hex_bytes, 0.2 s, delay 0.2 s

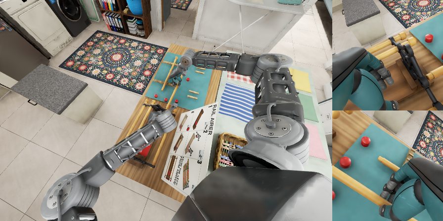R 80 644 504, 30 94 -15, -88 33 34, 9, tips 15 36 124, 23 60 125, 6 59 125, -10 43 55. L -30 621 232, 30 94 14, 88 -22 -42, 28, tips 15 -25 124, 23 -68 125, 6 -68 126, -10 -41 66. Base. Camera 1588, 0 91 42, 100 0 0

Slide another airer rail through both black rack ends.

800800800800800800FFF7F27F28028008008008008008008008008007E681580E97E7DA7EEB55800800800800800800800800800800800800800800800
